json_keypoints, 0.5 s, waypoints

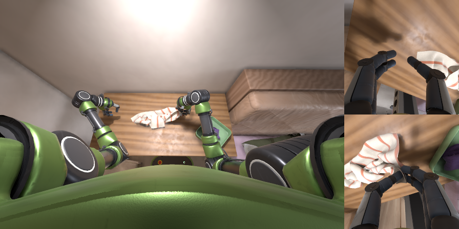R 441 -72 956, 0 0 -100, -33 -94 0, 0, tips 0 -5 142, 12 7 145, -12 8 145. L 458 415 916, 0 0 -100, 45 -89 0, 23, tips 0 21 145, 12 -19 146, -12 -19 146. Base. Head 0 66. Camera 92 1 1696, 41 0 -91, 0 -100 0
{"right": {"points": [441.0, -71.1, 1075.9, 444.5, -62.2, 955.8, 437.9, -81.1, 955.9], "thumb": [0.0, -5.1, 142.4], "index": [11.5, 7.4, 144.9], "middle": [-11.5, 8.2, 145.1]}, "left": {"points": [457.3, 414.9, 1036.0, 467.3, 395.4, 916.0, 447.7, 434.0, 915.9], "thumb": [0.0, 20.9, 145.4], "index": [11.5, -19.5, 146.5], "middle": [-11.5, -19.5, 146.4]}, "base": [0.0, 0.0, 0.000], "head": [0.000, 1.152]}

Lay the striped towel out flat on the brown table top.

{"right": {"thumb": [0.0, 10.8, 133.4], "index": [11.5, -5.7, 138.7], "middle": [-11.5, -6.4, 138.7]}, "left": {"points": [461.1, 357.0, 1016.5, 468.5, 331.7, 896.6, 453.5, 382.1, 896.5], "thumb": [0.0, 25.2, 145.5], "index": [11.5, -24.8, 146.5], "middle": [-11.5, -24.1, 146.5]}, "head": [0.001, 1.151]}
